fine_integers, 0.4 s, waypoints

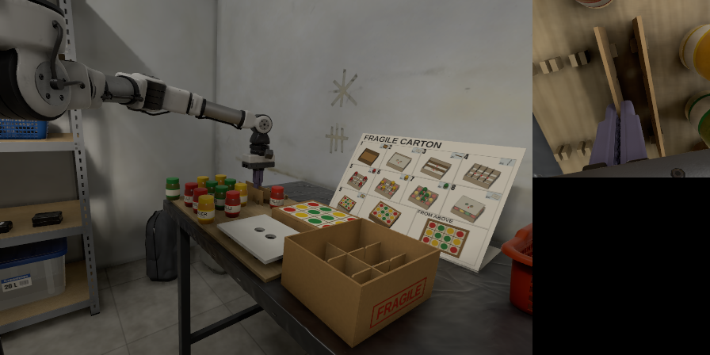R 829 225 53, 0 0 -100, -100 -2 0, 2. Base. Camera 300 -546 302, 58 79 -22, 81 -58 6
82862,22539,5269,-22458,21967,-8,204,0,0,0

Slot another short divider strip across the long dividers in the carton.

82756,22091,14438,-22456,21962,-14,0,0,0,0
